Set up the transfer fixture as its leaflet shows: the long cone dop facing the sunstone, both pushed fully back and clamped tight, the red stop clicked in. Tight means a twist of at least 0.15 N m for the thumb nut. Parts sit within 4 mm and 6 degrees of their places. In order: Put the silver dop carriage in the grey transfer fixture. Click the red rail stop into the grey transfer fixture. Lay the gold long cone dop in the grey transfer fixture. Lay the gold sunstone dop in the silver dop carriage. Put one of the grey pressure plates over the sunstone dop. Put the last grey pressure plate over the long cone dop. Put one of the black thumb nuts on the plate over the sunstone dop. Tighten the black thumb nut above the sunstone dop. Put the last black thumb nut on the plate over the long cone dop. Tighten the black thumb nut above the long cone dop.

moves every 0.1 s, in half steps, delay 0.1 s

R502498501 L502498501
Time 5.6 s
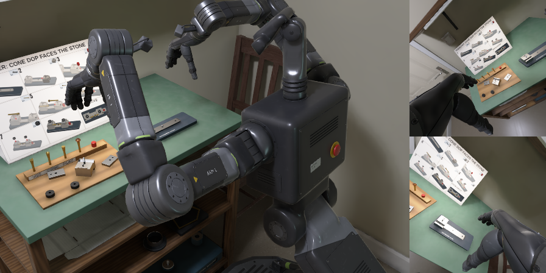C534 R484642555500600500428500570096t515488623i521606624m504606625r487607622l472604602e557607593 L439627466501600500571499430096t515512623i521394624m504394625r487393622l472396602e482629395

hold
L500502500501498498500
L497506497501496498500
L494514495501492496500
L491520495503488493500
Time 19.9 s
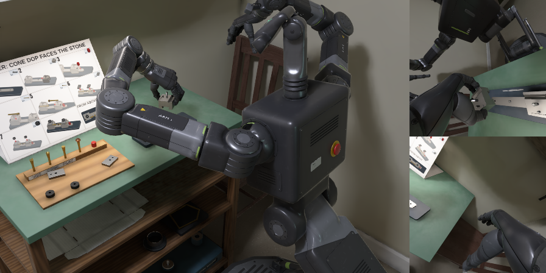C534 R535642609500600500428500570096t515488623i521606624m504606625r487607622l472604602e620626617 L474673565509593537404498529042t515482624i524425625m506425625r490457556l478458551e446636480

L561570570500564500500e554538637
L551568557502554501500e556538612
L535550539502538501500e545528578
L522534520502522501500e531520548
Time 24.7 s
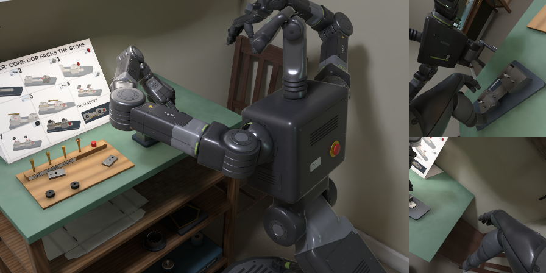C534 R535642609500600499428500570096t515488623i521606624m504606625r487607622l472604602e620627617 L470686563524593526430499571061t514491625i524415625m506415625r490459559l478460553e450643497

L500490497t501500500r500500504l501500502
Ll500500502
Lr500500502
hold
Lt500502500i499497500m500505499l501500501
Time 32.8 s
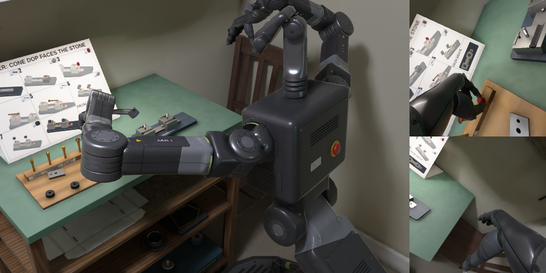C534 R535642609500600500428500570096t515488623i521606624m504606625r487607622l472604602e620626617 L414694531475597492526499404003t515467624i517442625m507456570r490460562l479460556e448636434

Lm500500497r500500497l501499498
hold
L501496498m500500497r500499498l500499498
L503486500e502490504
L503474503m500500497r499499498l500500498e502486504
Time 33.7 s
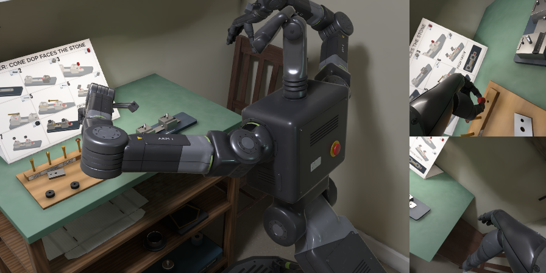C534 R535641609500600500428500570096t515488623i521606624m504606625r487607622l472604602e620626617 L414688531475597492526499404003t515467624i517442625m507456563r490459557l479459552e449634434

hold
hold
hold
L523484513500496500500
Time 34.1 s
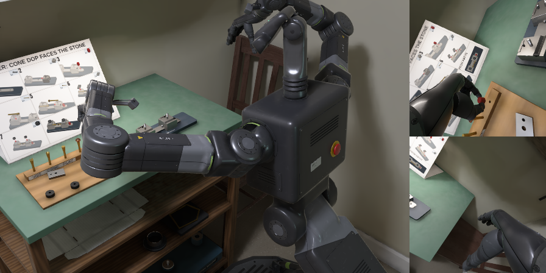C534 R535642609500600499428500570096t515488623i521606624m504606625r487607622l472604602e620627617 L414687531475597492526499404004t515467624i517442625m507455563r490457556l478458551e449633434

L544472528500490500500
L570462547500486500500
L586464557500484500500t503484495e499454556
L596466565500482500500e502446571
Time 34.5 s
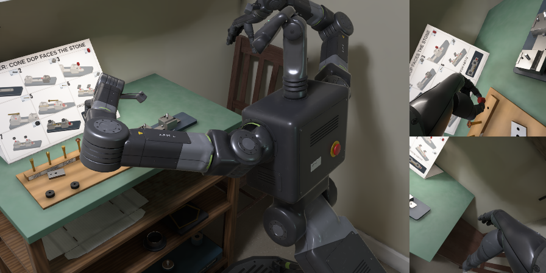C534 R535641609500600500428500570096t515488623i521606624m504606625r487607622l472604602e620626617 L421683536476597491532499405004t515467624i517442625m507455563r490457556l478458551e448630438

L601470569500482500500e505442586
L604472572500480500500e509444597
L603472570500482500500e515444602
L605476567500480500500e524448607
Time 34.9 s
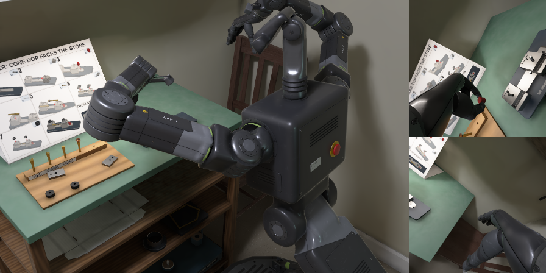C534 R535641609500600500428500570096t515488623i521606624m504606625r487607622l472604602e620626617 L440677549477597488543499410004t516467624i517442625m507455563r490457556l478458551e449619453

L605472567501482498500e534450607
L602476568500480500500e541454611
L598480567500480500500e547460610
L589500559500482500500e546474605
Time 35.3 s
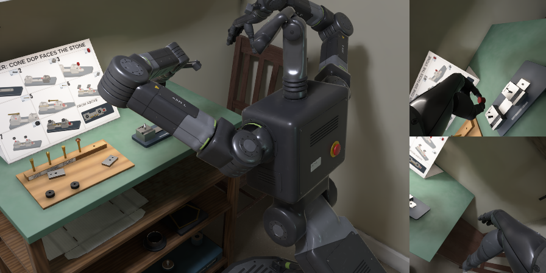C534 R535642609500600499428500570096t515488623i521606624m504606625r487607622l472604602e620627617 L460672562479597485554499416004t516467624i517442625m507455563r490457556l478458551e456610474

L575526548501482498500e541492592
L552556532501482498500
L533574519500484500500
L520576511502486501500
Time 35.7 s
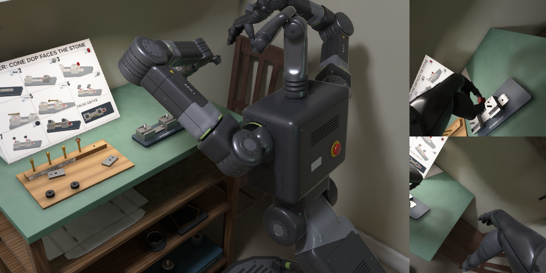C534 R536642609500600499428500570096t515488623i521606624m504606625r487607622l472604602e620627617 L475677572481597483564499423004t516467624i517442625m507455563r490457556l478458551e464607493

L513564503502490501500
L508544499
L503524497
L498512496
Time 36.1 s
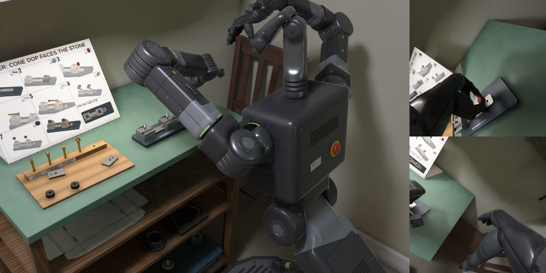C534 R535642609500600499428500570096t515488623i521606624m504606625r487607622l472604602e620627617 L478690573482597482570499428004t516467624i517442625m507455563r490457556l478458551e465612501

L498506496
L498502496
L500500497
Lt503484495
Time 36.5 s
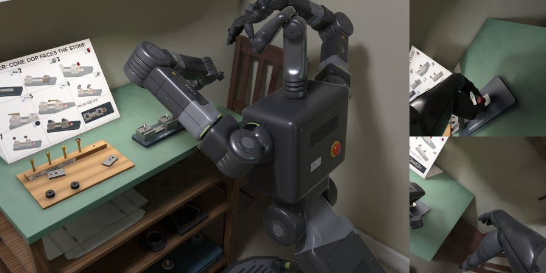C534 R535642609500600499428500570096t515488623i521606624m504606625r487607622l472604602e620627617 L478692573482597482569500428004t516467624i517442625m507455563r490457556l478458551e464613501

hold
hold
hold
hold
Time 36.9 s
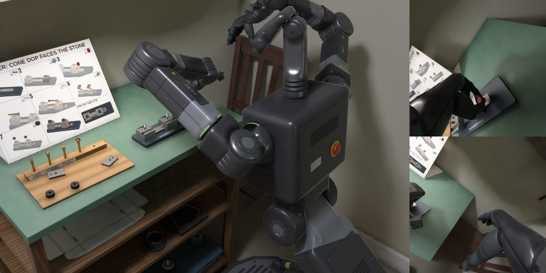C534 R535642609500600499428500570096t515488623i521606624m504606625r487607622l472604602e620627617 L478692573482597482569500428004t516467624i517442625m507455563r490457556l478458551e464614501

L498498496
Le504494501
hold
hold
hold
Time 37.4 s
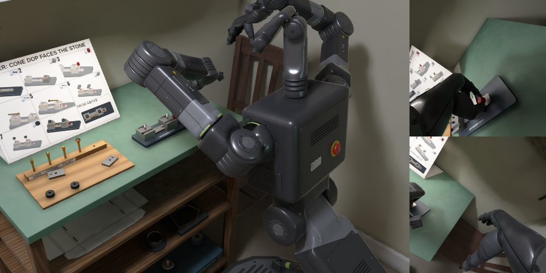C534 R535641609500600499428500570096t515488623i521606624m504606625r487607622l472604602e620626617 L478692573482597482569500428004t516467624i517442625m507455563r490457556l478458551e465613501

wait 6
L497498497501498498500
L495500496
L495500496
hold
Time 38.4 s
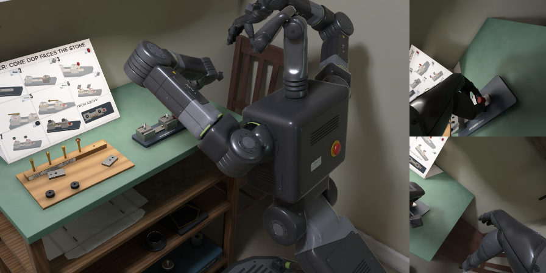C534 R535642609500600499428500570096t515488623i521606624m504606625r487607622l472604602e620626617 L477692573483597482570499429004t516467624i517442625m507455563r490457556l478458551e464613501

L498500496
L500502497
hold
L498500499
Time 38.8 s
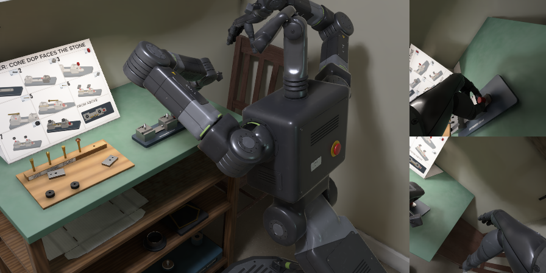C534 R535642609500600499428500570096t515488623i521606624m504606625r487607622l472604602e620626617 L477692573483597482570499429004t516467624i517442625m507455563r490457556l478458551e464613501

L497498497
L497498495
L499498492
L502498494
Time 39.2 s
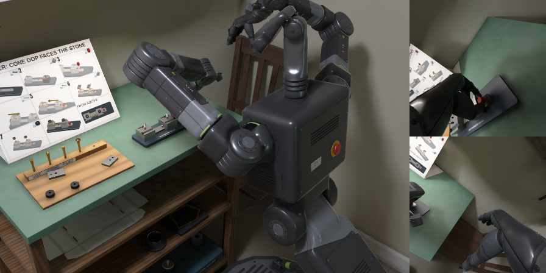C534 R535642609500600499428500570096t515488623i521606624m504606625r487607622l472604602e620626617 L477693573483597482570499429004t517467624i517442625m507455563r490457556l478458551e464613501

L505498497
L507500498
L506500499
L504500501
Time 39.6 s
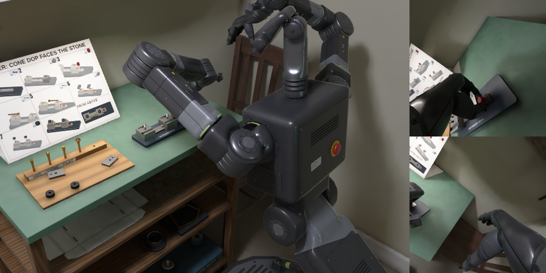C534 R535642609500600499428500570096t515488623i521606624m504606625r487607622l472604602e620626617 L477693572483597482570499429004t517467624i517442625m507455563r490457556l478458551e464613501

L500500503
L497500503
L494500501t504484494i501515494
L493500499
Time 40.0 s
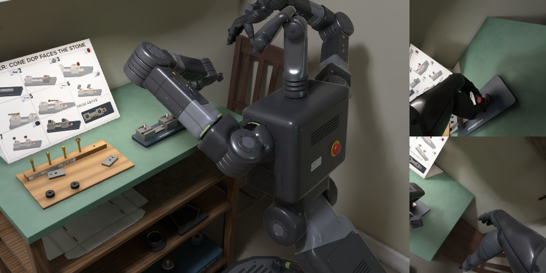C534 R535642609500600499428500570096t515488623i521606624m504606625r487607622l472604602e620626617 L478693573483597482570499429004t516467624i517442625m507455563r490457556l478458551e464614502

L494500495
hold
L502500494
L504502495
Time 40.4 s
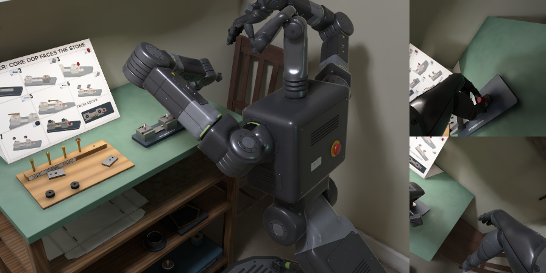C534 R535642609500600499428500570096t515488623i521606624m504606625r487607622l472604602e620626617 L477693573483597482570499429004t518467624i516442625m507455563r490457556l478458551e464614501

Lt501484495
L503502497
hold
Lt500485495i503516494
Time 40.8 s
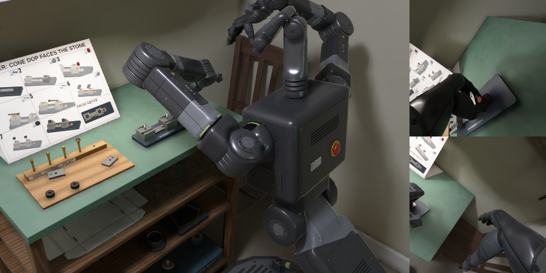C534 R535642609500600499428500570096t515488623i521606624m504606625r487607622l472604602e620626617 L477694573483597482570499429003t518466624i516441625m507455563r490457556l478458551e464614501

L501498498
hold
hold
L503500497
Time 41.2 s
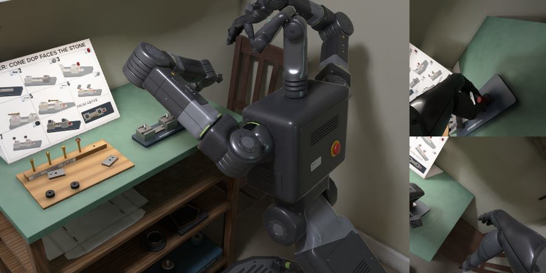C534 R535642609500600499428500570096t515488623i521606624m504606625r487607622l472604602e620626617 L477694573483597482570499429003t518466624i516441625m507455563r490457556l478458551e464614501

L504504498
L504506498
L503508500
hold
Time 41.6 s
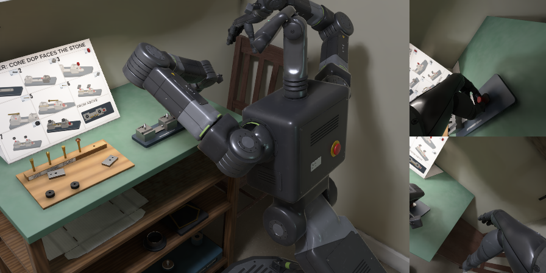C534 R535642609500600499428500570096t515488623i521606624m504606625r487607622l472604602e620626617 L477694573483597482570500429003t517466624i516441625m507455563r490457556l478458551e464614502

hold
L501496498
L503490497
hold
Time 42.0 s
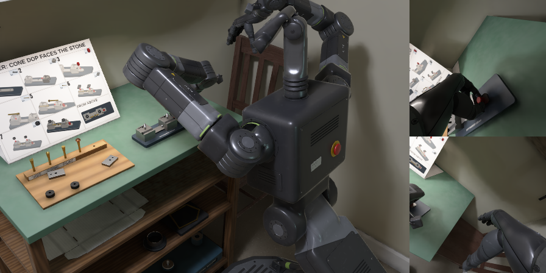C534 R535642609500600499428500570096t515488623i521606624m504606625r487607622l472604602e620626617 L477695573483597482570500429003t516466624i516441625m507455563r490457556l478458551e464615502

L503492500
Lt500486495
L503492500
hold
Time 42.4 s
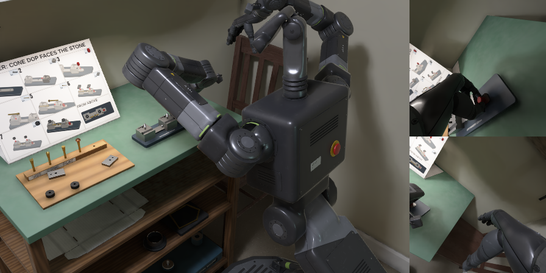C534 R535642609500600499428500570096t515488623i521606624m504606625r487607622l472604602e620626617 L477694573483597482570499429003t517466624i516441625m507455563r490457556l478458551e464615502

hold
L504490498500498500500t500493498i501509497
Lt501500500i500501500
Lt500501500i500499500
L501490498t500502500i500499500
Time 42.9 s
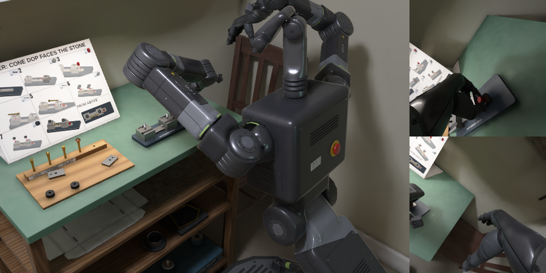C534 R535642609500600499428500570096t515488623i521606624m504606625r487607622l472604602e620626617 L477694573483597481571499429006t516467624i516438626m507455563r490457556l478458551e464614502

L500482497t500502500i500499499
L497470497t500503500i500499499
L498458499t500507500i500493499m500502503r500501504l500501503e506478487
L500454497t499506500m500501503e507476485
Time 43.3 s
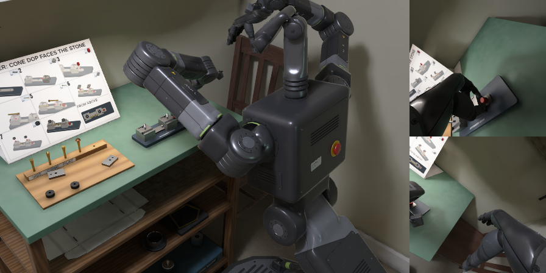C534 R535642609500600499428500570096t515488623i521606624m504606625r487607622l472604602e620626617 L477690573483597482571499429009t516469624i516437625m507455563r490457556l478458551e464613501

L500466497m500501507r500503504l501502506
L500484497500502500500t499502500m500501507r500501505
L500496497m499500506r500501505l500500503
Lm499500504r500500504l500500502
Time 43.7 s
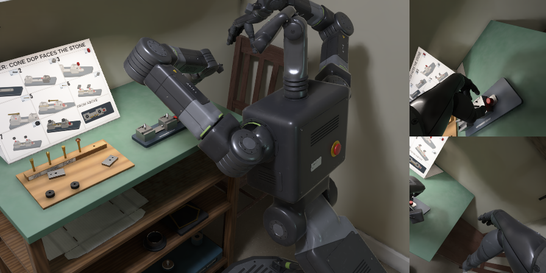C534 R535642609500600499428500570096t515488623i521606624m504606625r487607622l472604602e620627617 L477685573483597482570499429017t515475624i516430625m507457571r490460563l479461557e465610499

Lm500500502
L487494487504494498500t500497501i499503501m500500502l501501502
L463488470511484493500r500500501
L432480447520472488500t500496500i500505500
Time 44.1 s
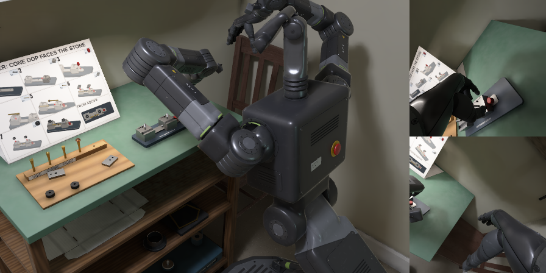C534 R535642609500600499428500570096t515488623i521606624m504606625r487607622l472604602e620626617 L476685572484597483572500430015t515474624i515431626m506457574r490460566l479461559e465610498

L409476431527462483500t500496499i500505499m500499500e450506393
L397476421531458481500t500491498i501510498m500500498r500500498l500499498e453512377
L395480417532456482500t500499500i500503500m500499500r500500499l500499500e458522371
L394488414533454485500t500496499i500505499m500500499r500500499l500500499e464536370
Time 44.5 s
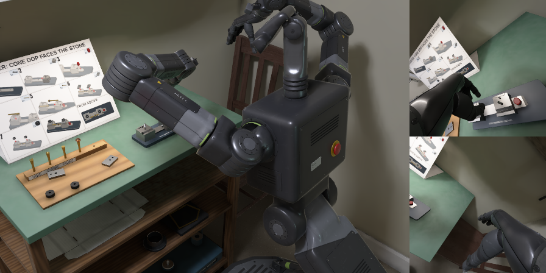C534 R535641609500600499428500570096t515488623i521606624m504606625r487607622l472604602e620626617 L459680560498600498587501450004t515467623i516439625m506457573r490460565l479461559e455611479

L394492411534452486500t500504501i500496501m500500501r500500501l500501501e474544371
L396496413536454491500i500496501e483550375
L397496411536454493500l500500501e491554377
L398498412537454496500e500556389
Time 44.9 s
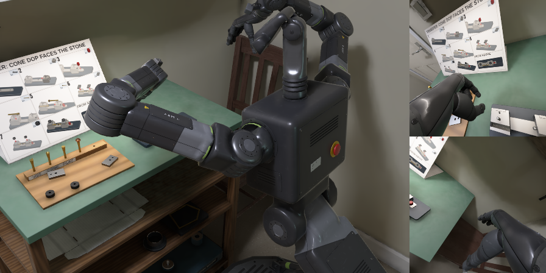C534 R535642609500600499428500570096t515488623i521606624m504606625r487607622l472604602e620627617 L438679545503597522598501480009t515470624i516436626m506456574r490460566l479461560e449619454

L397502414537452499500e506560397
L399502415539452503500e512560406
L398502412539452506500e518560411
L403498413536454509500
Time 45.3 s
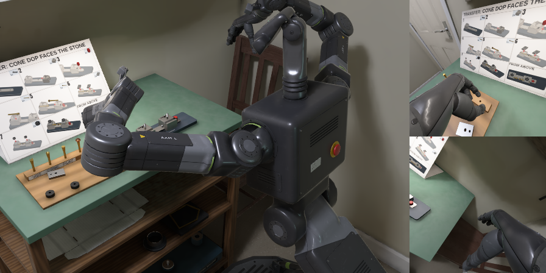C534 R535641609500600499428500570096t515488623i521606624m504606625r487607622l472604602e620627617 L417679529494589546599501511010t515471624i516436626m506456574r490460566l478461560e450631433

L404500412535454511500
L408494420534454515500
L411492423531456515500
L423494433527462514500
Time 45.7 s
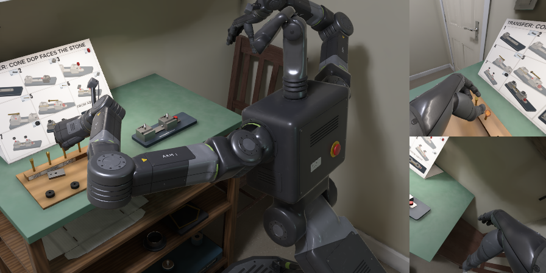C534 R535641609500600500428500570096t515488623i521606624m504606625r487607622l472604602e620627617 L397678513471575560591502541010t515471624i516436626m506456574r490460566l478461560e454641420

L439496445521470512500
L461500466514480509500
L480504481
L495504493503496503500
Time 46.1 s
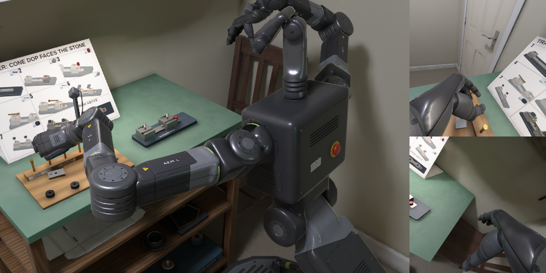C534 R535641608500600500428500570096t515488623i521606624m504606625r487607622l472604602e620627617 L385678504456564563582501557010t515471624i516436626m506456574r490460566l478461560e456646415

L501502498
L502500501
L502500501
hold
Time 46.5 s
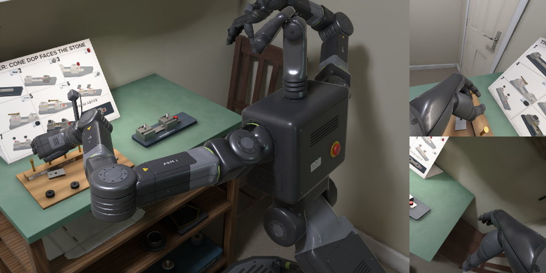C534 R535641609500600500428500570096t515488623i521606624m504606625r487607622l472604602e620627617 L384679503455563563581501558010t515471624i516436626m506456574r490460566l478461560e456646415

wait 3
L504496501
L506496502
hold
hold
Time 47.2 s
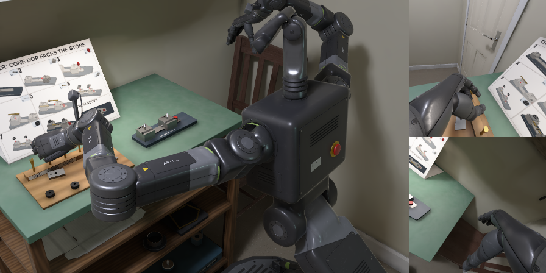C534 R535641609500600500428500570096t515488623i521606624m504606625r487607622l472604602e620627617 L385679504455563563581501558010t515471624i516436626m506456574r490460566l478461560e456646416

hold
L504518501
L507536503501500498500
L509542502
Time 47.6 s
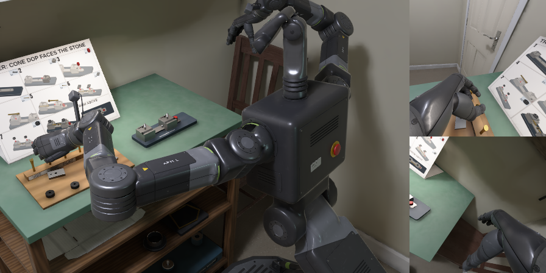C534 R535641609500600500428500570096t515488623i521606624m504606625r487607622l472604602e620627617 L385681504455563563581501558010t515471624i516436626m506456574r490460566l478461560e456646416

L504530501
L503518500
L501510498
hold
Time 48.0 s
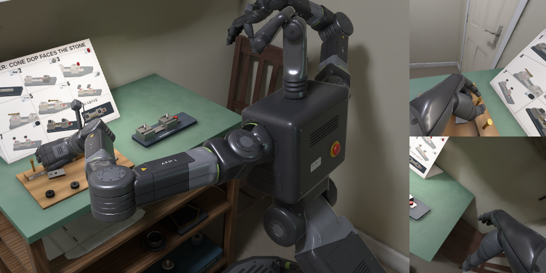C534 R535641609500600500428500570096t515488623i521606624m504606625r487607622l472604602e620627617 L385687504455563563581500558010t515471624i516436626m506456574r490460566l478461560e455648416

L501500498
hold
L503498500
L503498500
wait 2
L501496498499498502500
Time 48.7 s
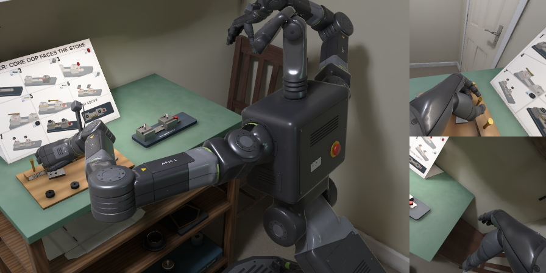C534 R535641609500600500428500570096t515488623i521606624m504606625r487607622l472604602e620627617 L385688504455563563582500558010t515471624i516436626m506456574r490460566l478461560e455648416

L501496496
hold
hold
hold
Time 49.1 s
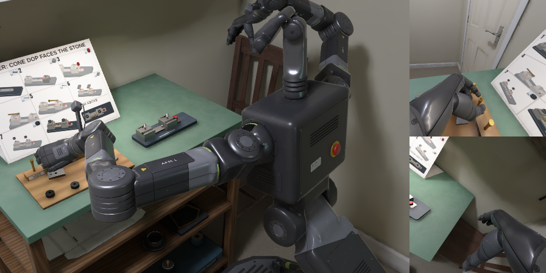C534 R535641609500600500428500570096t515488623i521606624m504606625r487607622l472604602e620627617 L385688503454563562581501559010t515471624i516436626m506456574r490460566l478461560e455648416

Lt500497500i500504500
Lt500495500i500506500
Lt500495500i500507500
Lt500495500i501507500
Lt500496500i501507500
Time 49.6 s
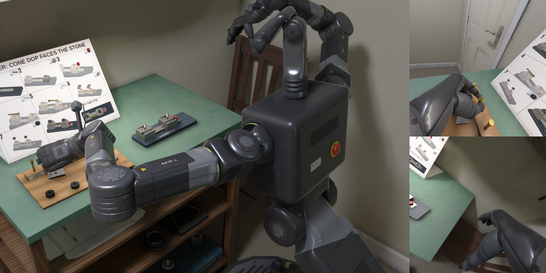C534 R535641609500600500428500570096t515488623i521606624m504606625r487607622l472604602e620627617 L385688503454563562581501559002t515466624i516442626m506456574r490460566l478461560e455648416

hold
Lt500496499i501506498l501500499
Lt501491497i502509496m500500497r500500498l501500498
Lt501487495i502512495r500500497l501500497
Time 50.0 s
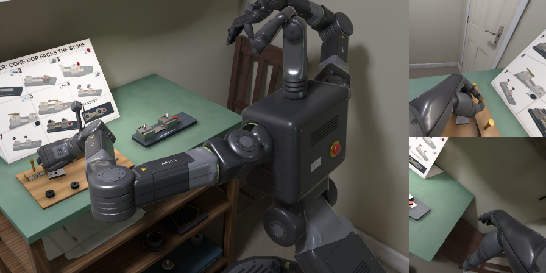C534 R535641609500600500428500570096t515488623i521606624m504606625r487607622l472604602e620627617 L385687503454563562581501559000t515465625i516445626m506456574r490460566l479461559e455648416

Lm500500497r500500497
Lt501488496i501513496m500500497r500500497l501500497
Lm500500497r500500497
Lm500500497r500500497l500500498
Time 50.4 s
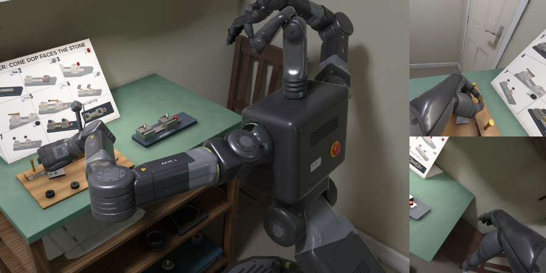C534 R535641609500600500428500570096t515488623i521606624m504606625r487607622l472604602e620627617 L385688503454563562581501559000t515464624i516445626m506456570r490460562l479461556e455648416

Lm500500497r500500497l500500498
L503494500
L503486500m500500497r500499498l500499498
L504474501
L502462501
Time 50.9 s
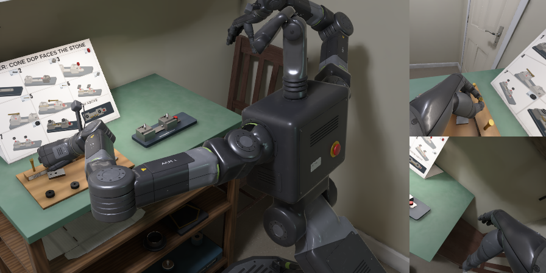C534 R535641609500600500428500570096t515488623i521606624m504606625r487607622l472604602e620627617 L385687504454563562581501559000t515464624i516446626m506456566r491460558l479460553e455648416

L502456501m500499498r499499499l500499499
L500468500
L503484500
Lr500499499l500499499
